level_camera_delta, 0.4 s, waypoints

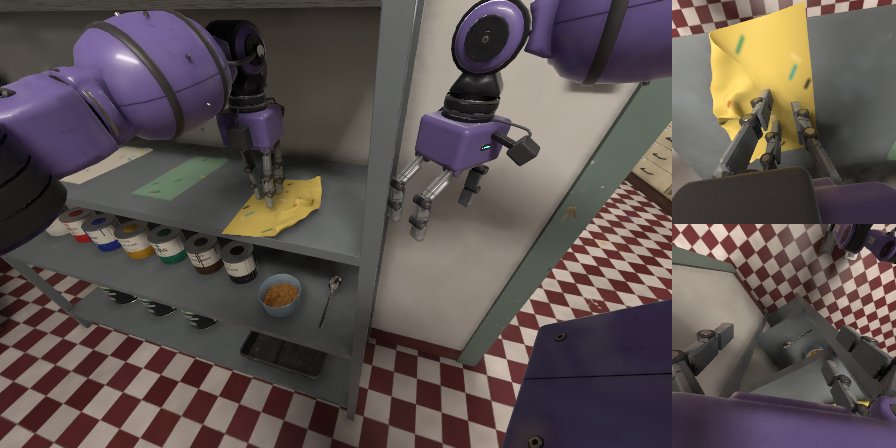R 172 261 349, 0 100 0, -88 0 -48, 128. L -148 280 465, 1 100 1, -98 1 18, 24. Camera 1232, 0 62 78, 100 0 0

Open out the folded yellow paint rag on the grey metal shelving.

R500500500500500500500 L495512504499501501500
